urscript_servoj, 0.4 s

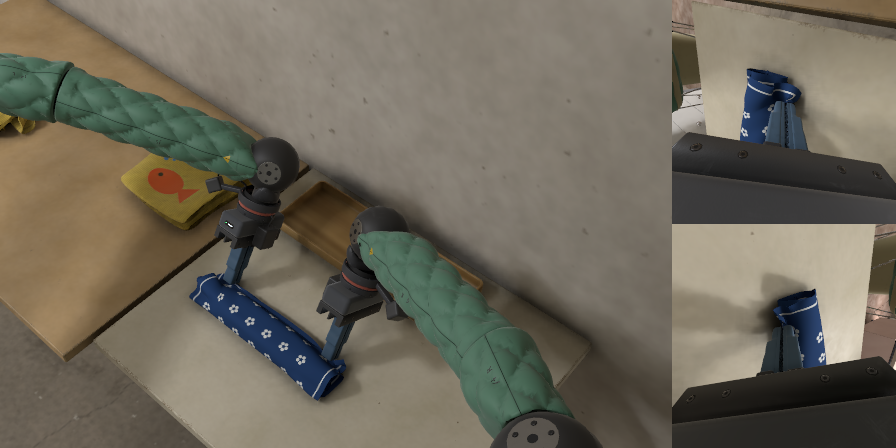R joints 110 28 -118 99 -47 85 -33, 680 -56 29, -52 -1 -85, -85 -1 52, 2. L joints 109 39 -116 102 -52 91 -35, 680 169 28, -53 -1 -85, 85 1 -53, 2. Torso joints 543. Camera 148 -572 1156, 48 46 -75, 68 -74 -1
servoj([1.9284, 0.4835, -2.0628, 1.7330, -0.8133, 1.4907, -0.5689]) # right
rq_move(251) # right
servoj([1.9011, 0.6847, -2.0308, 1.7882, -0.9067, 1.5819, -0.6064]) # left
rq_move(251) # left
set_torso([0.543])

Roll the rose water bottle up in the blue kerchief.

servoj([1.9246, 0.4905, -2.0638, 1.7562, -0.8161, 1.4810, -0.5558]) # right
rq_move(255) # right
servoj([1.8971, 0.6965, -2.0308, 1.8150, -0.9106, 1.5707, -0.5927]) # left
rq_move(242) # left
